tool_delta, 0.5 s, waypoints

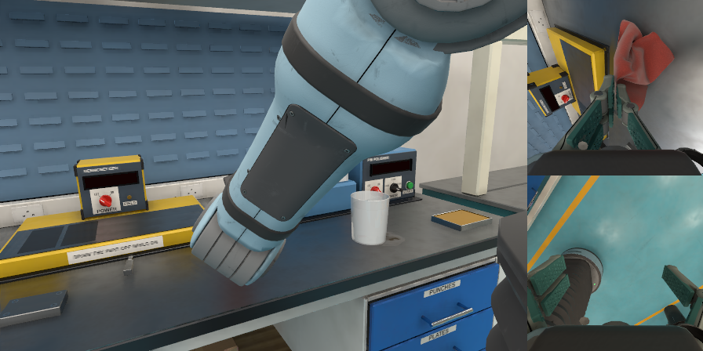R 833 155 412, 0 100 0, 93 0 -37, 120. L -66 232 687, -49 68 54, 31 72 -62, 2. Camera 339, -1 21 98, 100 4 0

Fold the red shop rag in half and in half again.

R500500500500500500500 L502573489523501492498
